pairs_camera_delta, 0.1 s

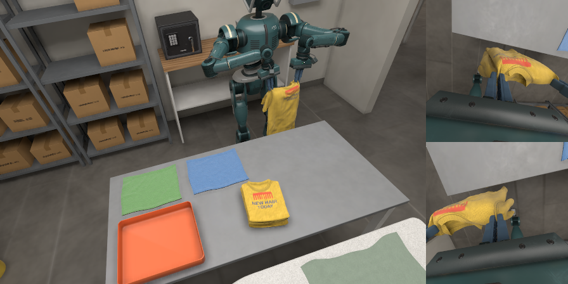R 325 -307 1372, 25 74 62, -93 37 -6, 4. L 483 -356 1391, -2 81 58, -97 13 -22, 5. Base. Camera 1818, -9 -73 -68

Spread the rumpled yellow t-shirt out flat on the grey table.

R: position x=+3 y=+20 z=+19 rotation rx=+0.0 ry=+0.0 rz=-0.1 grip=+2 | L: position x=+3 y=+20 z=+18 grip=+2 | base forward=+0 left=+0 turn_left=+0.0
